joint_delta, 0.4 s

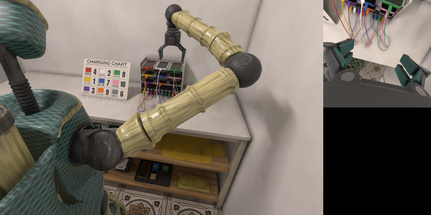R joints 144 57 63 101 116 99 -139, 664 -365 1099, 11 0 -99, -2 -100 0, 112. Torso joints 407. Base. Camera -321 -456 1392, 83 12 -54, 16 -99 3

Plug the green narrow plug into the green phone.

R503500501500505505501500 B500500500
